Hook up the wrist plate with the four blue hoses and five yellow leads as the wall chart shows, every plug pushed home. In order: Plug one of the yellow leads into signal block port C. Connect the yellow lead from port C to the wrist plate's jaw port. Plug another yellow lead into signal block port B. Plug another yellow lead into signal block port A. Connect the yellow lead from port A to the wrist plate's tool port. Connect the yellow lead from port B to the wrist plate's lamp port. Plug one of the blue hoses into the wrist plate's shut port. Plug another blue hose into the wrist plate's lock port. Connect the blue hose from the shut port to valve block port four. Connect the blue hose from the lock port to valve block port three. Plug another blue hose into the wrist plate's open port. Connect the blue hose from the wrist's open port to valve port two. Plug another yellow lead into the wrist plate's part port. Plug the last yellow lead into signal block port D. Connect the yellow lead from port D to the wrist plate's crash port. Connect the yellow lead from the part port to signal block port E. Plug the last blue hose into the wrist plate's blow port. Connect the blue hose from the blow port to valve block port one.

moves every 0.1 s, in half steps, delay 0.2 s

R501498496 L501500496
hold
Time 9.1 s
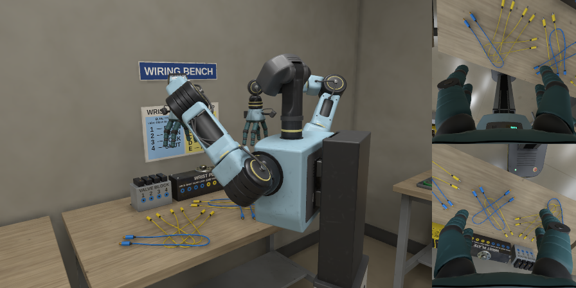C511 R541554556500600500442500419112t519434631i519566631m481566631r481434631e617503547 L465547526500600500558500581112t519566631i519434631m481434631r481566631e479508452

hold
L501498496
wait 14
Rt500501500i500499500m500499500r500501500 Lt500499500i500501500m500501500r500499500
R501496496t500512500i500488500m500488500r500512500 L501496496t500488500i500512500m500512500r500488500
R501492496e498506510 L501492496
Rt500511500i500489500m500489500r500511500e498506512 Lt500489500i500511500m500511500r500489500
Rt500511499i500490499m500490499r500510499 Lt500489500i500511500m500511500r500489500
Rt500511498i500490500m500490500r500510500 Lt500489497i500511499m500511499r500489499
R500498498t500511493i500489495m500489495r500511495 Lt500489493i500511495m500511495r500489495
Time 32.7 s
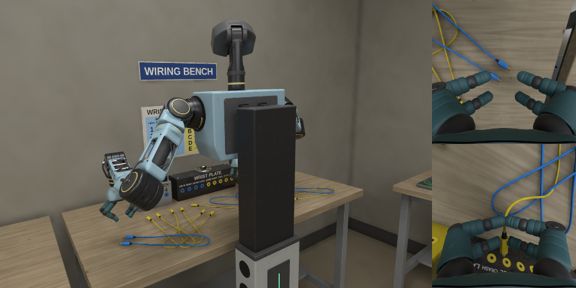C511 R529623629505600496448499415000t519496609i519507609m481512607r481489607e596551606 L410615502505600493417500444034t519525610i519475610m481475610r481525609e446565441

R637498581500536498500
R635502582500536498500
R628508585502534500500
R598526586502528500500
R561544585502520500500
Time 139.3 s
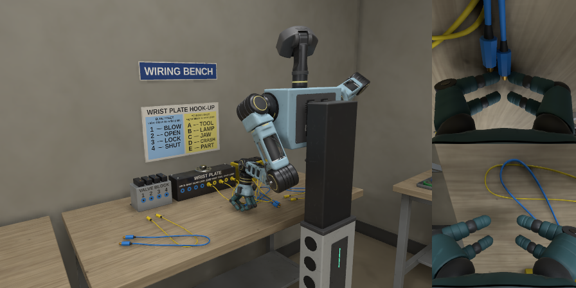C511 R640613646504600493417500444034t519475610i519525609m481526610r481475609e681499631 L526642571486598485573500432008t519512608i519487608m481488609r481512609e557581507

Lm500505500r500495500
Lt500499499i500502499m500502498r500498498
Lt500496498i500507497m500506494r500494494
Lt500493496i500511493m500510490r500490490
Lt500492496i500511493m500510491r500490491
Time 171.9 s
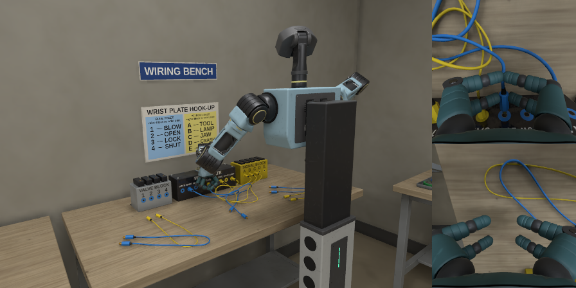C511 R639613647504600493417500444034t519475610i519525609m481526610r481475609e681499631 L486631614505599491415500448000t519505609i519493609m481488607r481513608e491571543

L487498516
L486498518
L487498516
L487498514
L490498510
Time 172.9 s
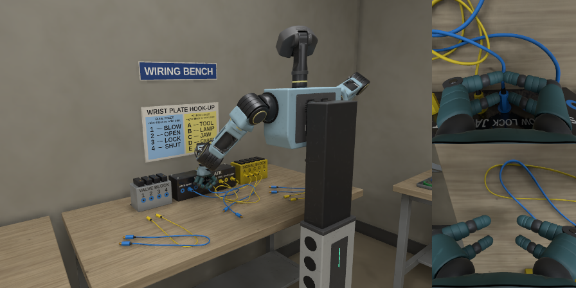C511 R639613647504600493417500444034t519475610i519525609m481526610r481475609e681499631 L484631617505600491415499448000t519505609i519493610m481488607r481513609e492569547

hold
hold
Lt500494495i500511490m500509494r500490492
Lt500504499i500500496m500501499r500499497
Lt500513500i500487499m500491502r500509500
Lt500516501i500482501m500487503r500512501
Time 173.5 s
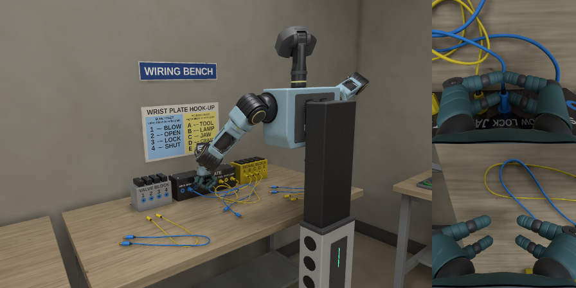C511 R639613647504600493417500444034t519475610i519525609m481526610r481475609e681498631 L484631617505599491415500448000t519505609i519493610m481488607r481513609e491569546

Lt500518502i500481502m500486503r500512501
Lt500510501i500490501m500492501r500507501
Lm500494501
hold
L500490498
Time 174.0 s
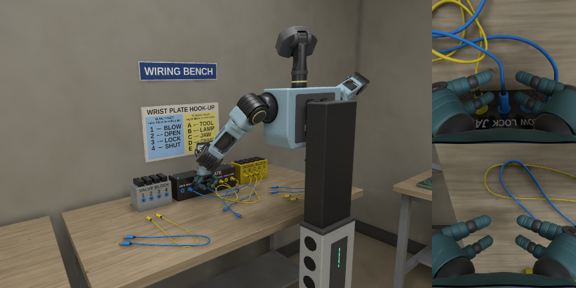C511 R639613646504600493417500444034t519475610i519525609m481526610r481475609e681499631 L484630617505600491415500448033t519525610i519475610m481476609r481525609e491570546

L503472496
L514454480502496500500m500496501
L534444451504490501500m500499500
L550452428504470501500
L558468421502440500500m500500499
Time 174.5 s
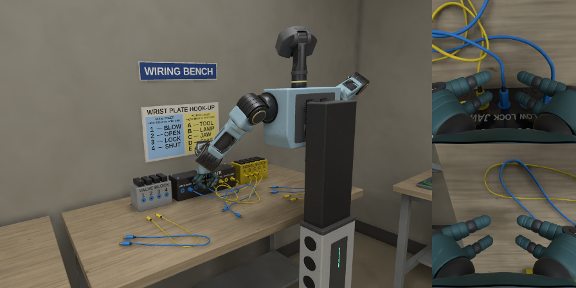C511 R639613647504600493417500444034t519475610i519525609m481526610r481475609e681499631 L485628617505600492415500448034t519525610i519475610m481475610r481525610e491569545

L558486430500412500500m500501500e531540431
L554496441500392500500m500500501e546542441
L548502452498384500500m500500501e555542447
L543504457498380498500
L536506458498380498500
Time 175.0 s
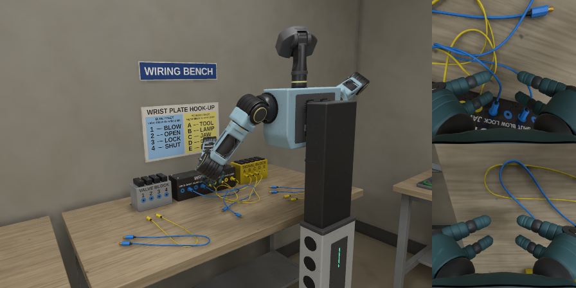C511 R639613646504600493417500444034t519475610i519525609m481526610r481475609e681499631 L495621604506600497443501418034t519525610i519475610m481475610r481525610e493575530

L532506457500380498500m500500499
L531506457500380500500
L526506458500378500500
L524506458500378500500
L520506457500380500500
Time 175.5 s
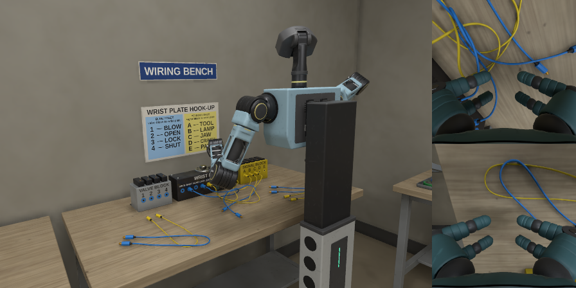C511 R639613647504600493417500444034t519475610i519525609m481526610r481475609e681499631 L503622596508600503522501402034t519525610i519475610m481475610r481525610e506582520

L519504453500380500500
L518504450500380500500
L519504444500382500500
L522506437498384500500
L527506424498388500500
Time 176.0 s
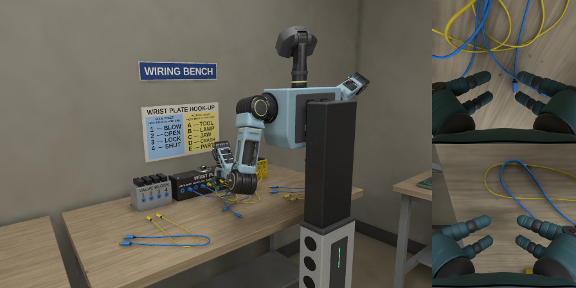C511 R639613647504600493417500444034t519475610i519525609m481526610r481475609e681499631 L507623588504600508587501451034t519525610i519475610m481475609r481525610e523586511

L535506411498394500500
L541520404500406500500
L541542404500418502500
L533564421500440502500
L522576447500464502500
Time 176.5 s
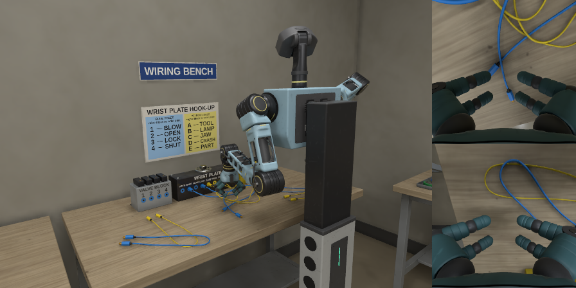C511 R639613647504600493417500444034t519475610i519525609m481526610r481475609e681499631 L513624573498600509597499525034t519525610i519475610m481475609r481525610e546582500

L511566472
L502544488
hold
L498506498500500500500
hold
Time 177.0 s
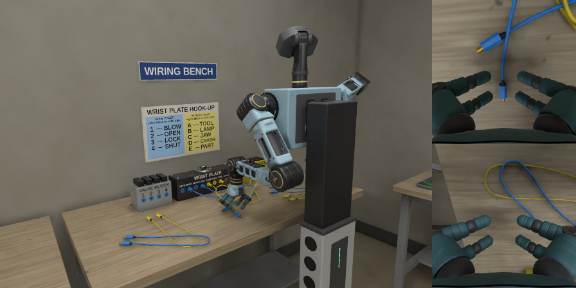C511 R639613646504600493417500444034t519475610i519525609m481526610r481475609e681499631 L518637563495600508586500550034t519525610i519475610m481475609r481525610e558575493

L500500498
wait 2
L496514497498496498500t500496500i500504500m500505500r500496500
L497528495498494498500
L497536495t500496500i500504500r500496500
L499532496t500494500i500505500m500505500r500495500
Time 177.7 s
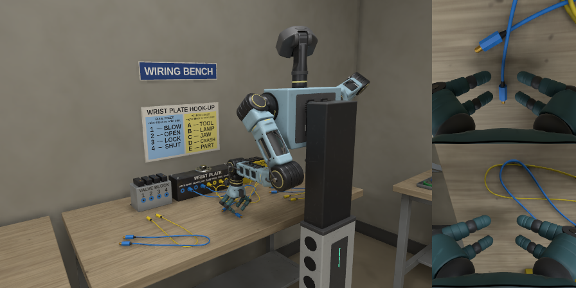C511 R639613646504600493417500444034t519475610i519525609m481526610r481475609e681499631 L518638563496600507586500551033t519525610i519475610m481476609r481525610e558575493

L498522498i500505500m500505500r500495500
Lt500494500i500505500m500505500r500495500
Lt500494499i500505499m500505500r500495500
L498506498t500494500i500505500m500504501r500495501
Lt500495500i500505500m500504501r500496501
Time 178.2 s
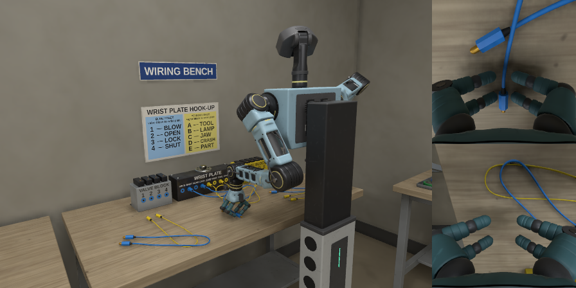C511 R640613646504600493417500444034t519475610i519525609m481526610r481475609e681499631 L517643562496600506585500553018t519517610i519482610m481483609r481518609e557576494

Lt500495500i500505500m500499501r500501501
Lt500495500i500505500
Lt500495500i500505500
Lt500495500i500505500
Lt500494499i500506499
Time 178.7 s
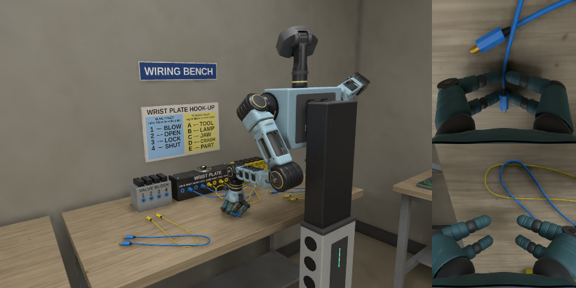C511 R639613646504600493417500444034t519475610i519525609m481526610r481475609e681499631 L517643562496600506585500553003t519509609i519489609m481486608r481514608e557576494

Lt500497497i500504497m500501500r500499500
Lt500494495i500509493m500507497r500493497
Lt500491492i500514489m500512493r500488493
Lt500490491i500515488m500513492r500487492
hold
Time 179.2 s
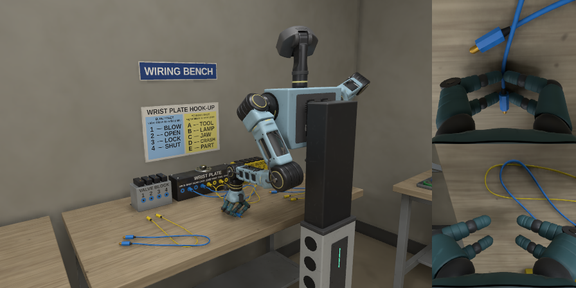C511 R640613646504600493417500444034t519475610i519525609m481526610r481475609e681499631 L517643562496600506585500553000t519507610i519490610m481486607r481514607e557576494

hold
L498480500m500511493
L497454504
L490416510502506500500
L480394521500514500500m500511492
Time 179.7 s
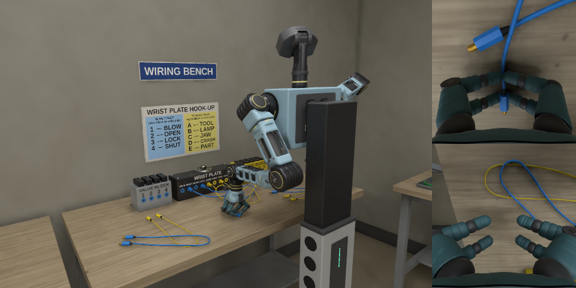C511 R639613646504600493417500444034t519475610i519525609m481526610r481475609e681499631 L517643562496600506585500553000t519506609i519491609m481488607r481513607e558576494

L460400537500534500500e441538534
L439422554500556500500
L423454561500576500500
L416478557500588500500
L418490544500598500500
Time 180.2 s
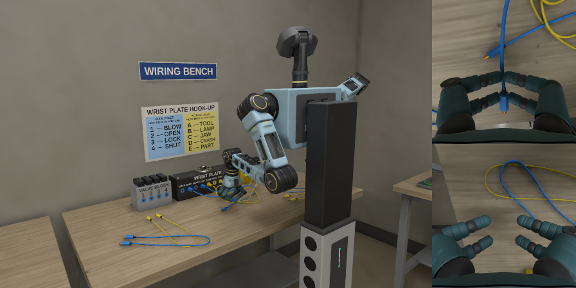C511 R640613646504600493417500444034t519475610i519525609m481526610r481475609e681499631 L513626568497600508592500539000t519506609i519491609m481488608r481513608e551580498

L425496531500604500500
L430496515502608498500
L434498506502610498500t500491493
L433498500502610498500
L433500498502610498500
